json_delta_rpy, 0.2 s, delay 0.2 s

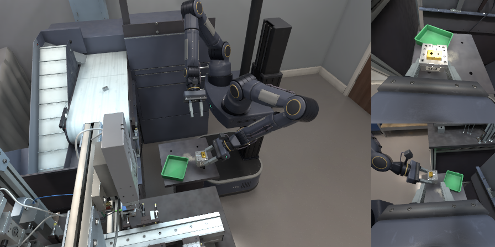R 303 233 893, 5 80 -60, 100 -2 6, 38. L 291 376 723, 82 -3 -56, -4 -100 0, 60. Camera 527 1110 1660, -14 -73 -67, -98 20 -1

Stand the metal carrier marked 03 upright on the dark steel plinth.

{"right": {"position": {"x": -3.0, "y": 13.3, "z": -15.4}, "rotation": {"roll": -0.1, "pitch": 0.9, "yaw": -0.2}}, "left": {"position": {"x": 0.4, "y": -0.3, "z": -9.4}, "rotation": {"roll": -0.1, "pitch": -0.1, "yaw": 0.0}, "grip": 0.45}}
